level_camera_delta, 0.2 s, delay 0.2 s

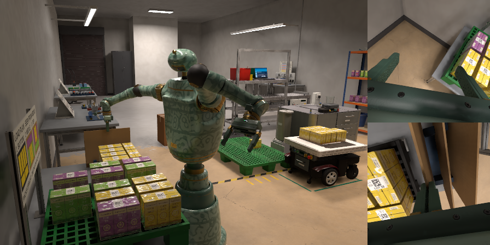R -594 522 2069, -1 100 1, -37 -1 93, 3. L 208 323 1032, -51 66 -55, -74 0 68, 110. Base. Camera 838, 0 22 98, 100 0 0

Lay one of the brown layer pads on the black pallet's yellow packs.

R504402489500496503497 L500500500500500500500 B500500500
